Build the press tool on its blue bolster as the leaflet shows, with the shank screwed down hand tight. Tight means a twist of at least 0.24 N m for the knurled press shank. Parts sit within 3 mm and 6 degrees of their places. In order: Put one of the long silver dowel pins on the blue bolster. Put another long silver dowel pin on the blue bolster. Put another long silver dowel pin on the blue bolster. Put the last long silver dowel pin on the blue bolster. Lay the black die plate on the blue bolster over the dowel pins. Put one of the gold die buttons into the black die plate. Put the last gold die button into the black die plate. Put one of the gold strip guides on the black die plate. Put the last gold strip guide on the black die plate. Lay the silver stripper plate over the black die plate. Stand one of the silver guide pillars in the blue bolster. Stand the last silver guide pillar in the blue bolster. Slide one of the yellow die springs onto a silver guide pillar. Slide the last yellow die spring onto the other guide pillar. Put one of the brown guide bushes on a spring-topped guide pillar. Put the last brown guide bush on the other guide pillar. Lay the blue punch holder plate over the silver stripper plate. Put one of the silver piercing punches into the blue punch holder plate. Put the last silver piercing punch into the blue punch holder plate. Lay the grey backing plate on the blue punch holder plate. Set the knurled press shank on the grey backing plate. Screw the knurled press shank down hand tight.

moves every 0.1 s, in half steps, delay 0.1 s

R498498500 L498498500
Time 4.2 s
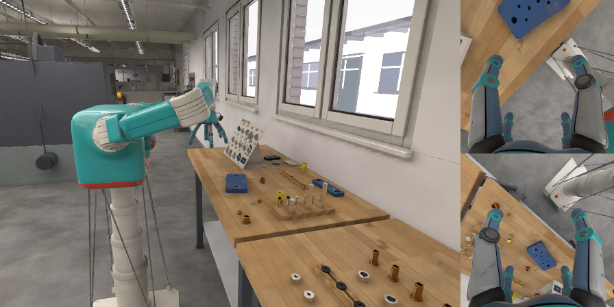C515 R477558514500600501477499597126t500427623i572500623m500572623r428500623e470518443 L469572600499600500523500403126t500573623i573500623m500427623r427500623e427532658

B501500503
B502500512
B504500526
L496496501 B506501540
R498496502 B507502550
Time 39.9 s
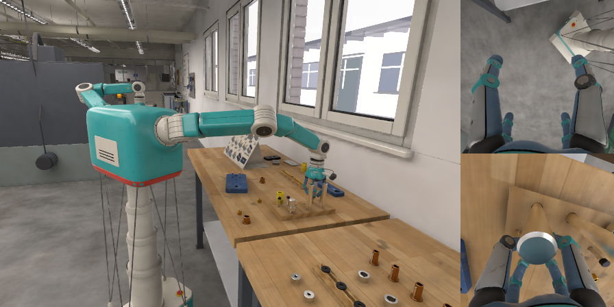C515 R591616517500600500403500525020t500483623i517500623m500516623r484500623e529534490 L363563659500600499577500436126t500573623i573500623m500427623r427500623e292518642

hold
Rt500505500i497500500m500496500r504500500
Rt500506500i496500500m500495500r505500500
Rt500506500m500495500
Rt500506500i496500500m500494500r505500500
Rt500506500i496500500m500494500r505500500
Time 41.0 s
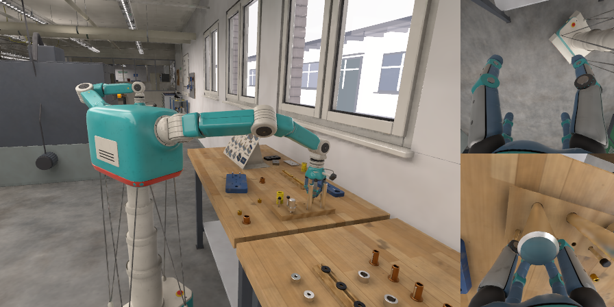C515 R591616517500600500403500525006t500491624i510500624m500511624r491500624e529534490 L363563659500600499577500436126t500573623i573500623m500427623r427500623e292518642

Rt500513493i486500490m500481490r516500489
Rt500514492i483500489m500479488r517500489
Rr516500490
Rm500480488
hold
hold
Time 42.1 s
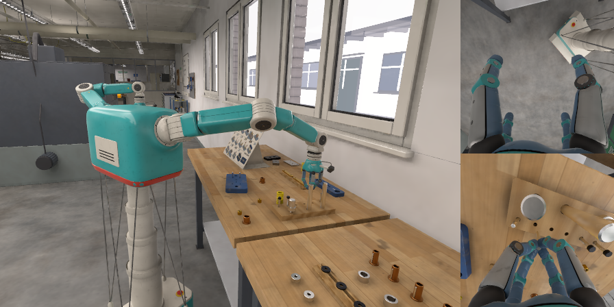C515 R584607522500600501401500513002t500494624i509500623m500509624r493500623e527525485 L363563659500600499577500436126t500573623i573500623m500427623r427500623e292518642

R417486555500462500500
R415490556500462500500
R415490556500462500500
R413490556500462500500e495482503
R413492556500462500500e498482512
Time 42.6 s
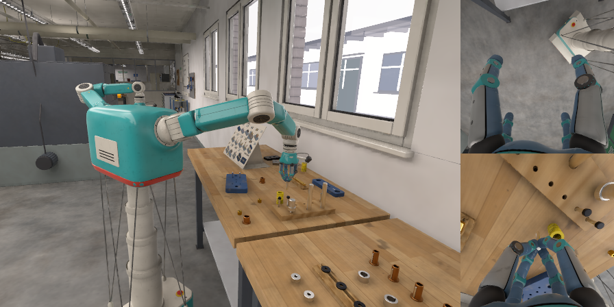C515 R558604539501600501404501474002t500494624i509500623m500509624r493500623e524519482 L363563659500600499577500436126t500573623i573500623m500427623r427500623e292518642

R415492558500462500500
R415490558502462502500
R415490558502462502500t500512493i483501490m501480488r515501491
R415490556500462500500
R415490556500462500500e502482547
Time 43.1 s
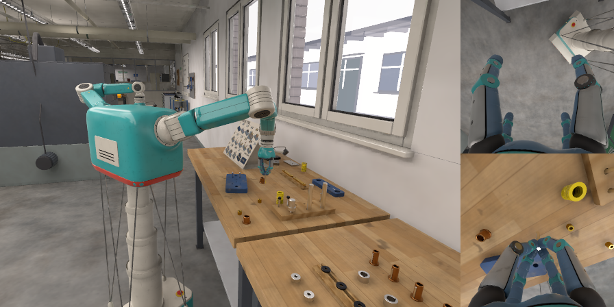C515 R537603553501600501417501444002t500494624i509500623m500509624r493500623e525516488 L363563659500600499577500436126t500573623i573500623m500427623r427500623e292518642

R415492556500464500500e503486555
R417492557500464500500e502490557
R422496551500464500500i483501490m501480488r515501491e500492559
R436512542500468500500i483501490m501480488r515501491
R454530529500474500500i483501490m501480488r515501491
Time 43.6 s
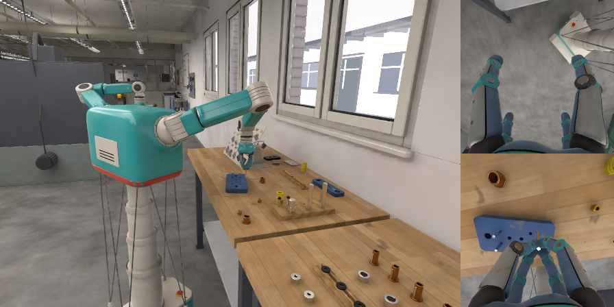C515 R516603567501600501440501420002t500494624i509500623m500509624r493500623e525514504 L363563659500600499577500436126t500573623i573500623m500427623r427500623e292518642

R475536516502480500500i483501489m501480487r515501490
R491530505502486500500i483501489m501480487r515501490
R498516500i483501489m501480488r515501491
Ri483501489m502480488r514501491
Ri483501489m502480488r514501491
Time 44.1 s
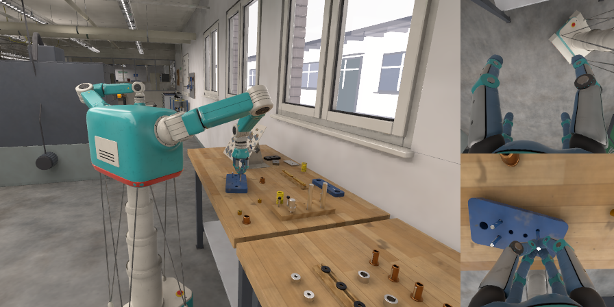C515 R513610570501600502449502414002t500494624i509500623m500509624r493500623e526517509 L363563659500600499577500436126t500573623i573500623m500427623r427500623e292518642

Ri483501489m502480488r515502491
Ri483502489m502480488r515502491
Rt501512493i483502489m502480488r515502491
Rt501512493i483502489m502480488r515502491
Rt501512493i483502489m502480488r515502491
Rt501512493i483502489m502480488r515502491
Rt501512493i483502489m502480488r515502491
Rt501512493i483502489m502480488r515502491
Rt501512493i483502489m502480488r515502491
Ri483502489m502480488r515502491
Ri483502489m502480488r515502491
R500502500498500502500i483502489m502480488r515502491
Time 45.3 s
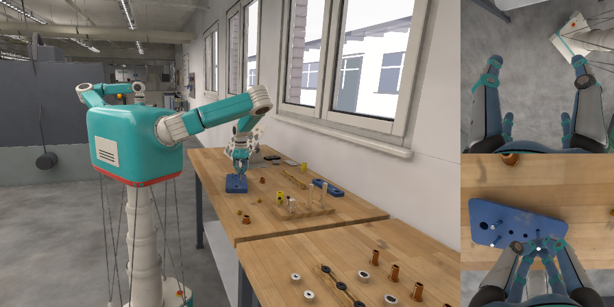C515 R513610570501600501449501414002t500494624i509500623m500509624r493500623e526517509 L363563659500600499577500436126t500573623i573500623m500427623r427500623e292518642

R500506500495500503500t501511494i483502489m502480488r514502491
R500508502495500503500t501511494i483502489m502480488r514502491
R500508502497500504500t501511494i483502489m502480488r514502491
R500508500t501512493i483502489m502480488r514502491
R500506498t501512493i483502489m502480488r514502491
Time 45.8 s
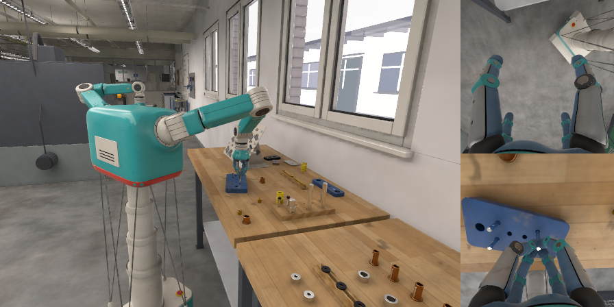C515 R513612570498600498449498414002t500494624i509500623m500509624r493500623e526519511 L363563659500600499577500436126t500573623i573500623m500427623r427500623e292518642

R500508498t501512493i483502488m502480487r514502491
R500508500i483502489m502480488r514502492
R500508500t501512493i483502489m502480487r514502491
R498508498t501511493i483502489m502480487r514502491
R498508498t501511493i483502489m502480487r514502491
